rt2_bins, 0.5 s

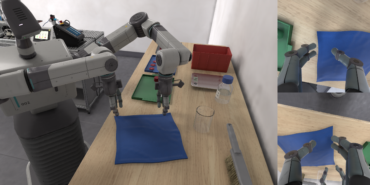R 430 270 73, 13 13 -98, -85 53 -4, 40, tips 0 -29 145, 12 28 146, -12 28 146. L 510 459 53, 4 -2 -100, 91 -42 4, 40, tips 0 29 145, 12 -28 147, -12 -28 147. Camera 1060 -4 602, -72 43 -55, 52 86 0

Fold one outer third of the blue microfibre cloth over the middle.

0 127 147 119 134 125 150 174 128 128 128 128 128 128 128 128 128 128 128 128 128 128 128 174 128 128 128 128 128 128 128 128 128
